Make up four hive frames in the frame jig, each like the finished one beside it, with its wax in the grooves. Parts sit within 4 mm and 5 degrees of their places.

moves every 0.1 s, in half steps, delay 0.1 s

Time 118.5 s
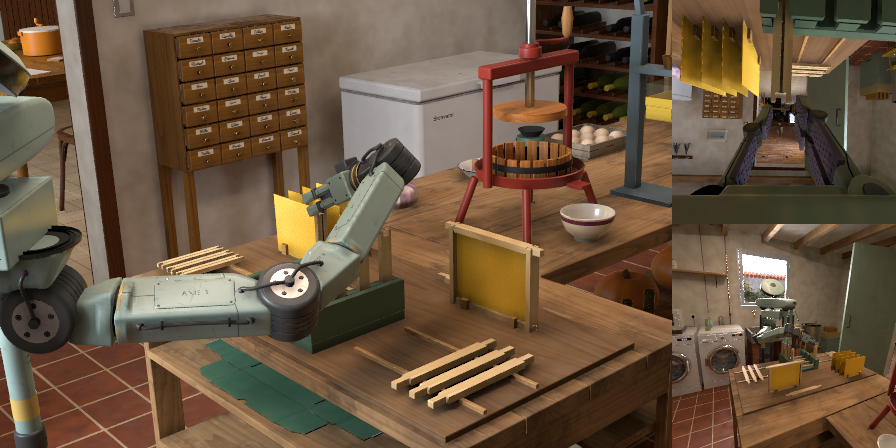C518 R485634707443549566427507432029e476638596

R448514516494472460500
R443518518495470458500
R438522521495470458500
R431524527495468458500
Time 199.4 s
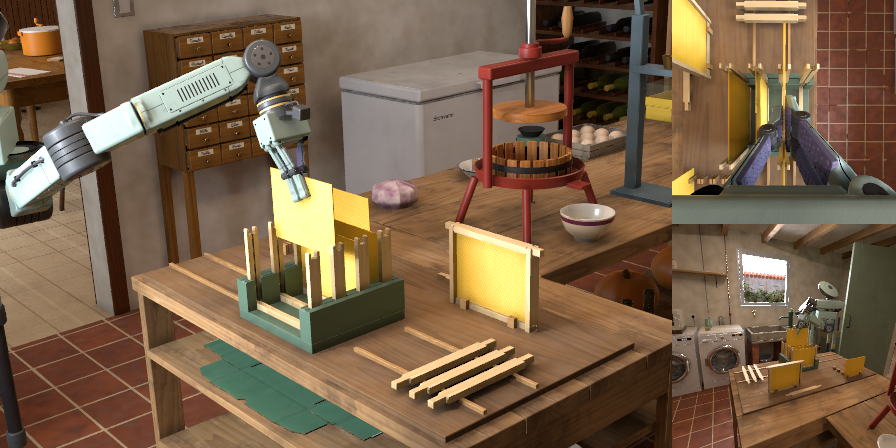C518 R480623673526590466422500438001e382596670

R500568500e497536478
R499570498e495540476
R499570498
R502566499
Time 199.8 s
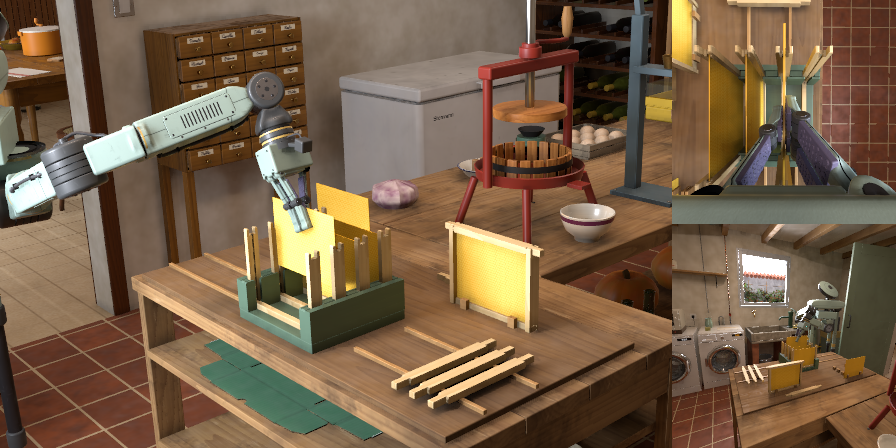C518 R480638673527590466422500438001e381604665

R502558499
R500548500
R500534500
R500522500
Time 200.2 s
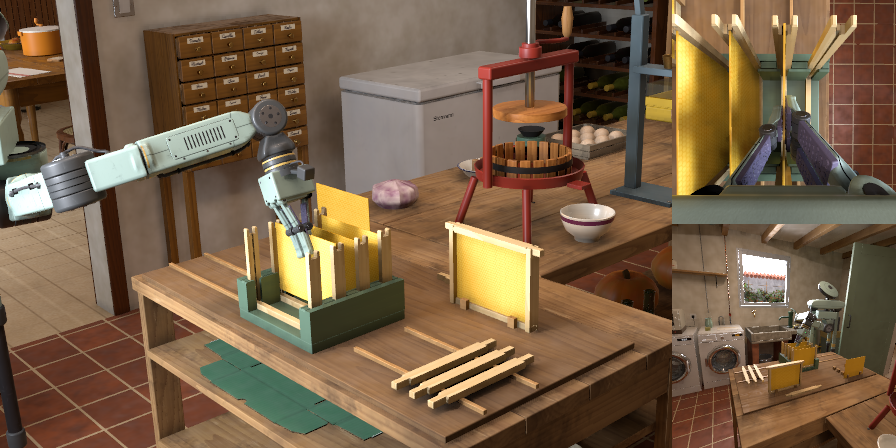C518 R481648672526590466422500438001e381609663

R500512500
hold
hold
R500504500500500500514
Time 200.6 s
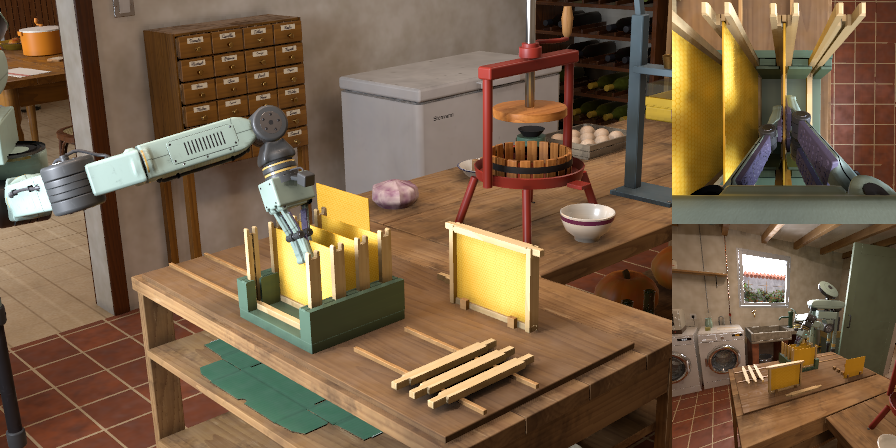C518 R480650672526590467422500438001e380609663

R500504500500500500510
hold
hold
R500496500
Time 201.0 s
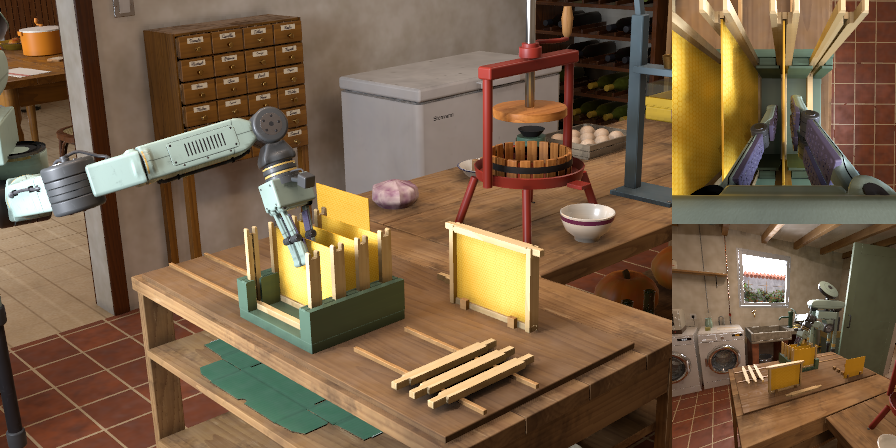C518 R481650672526591467422500438016e380610663

R501484502
R499468502
R498448501
R501436504
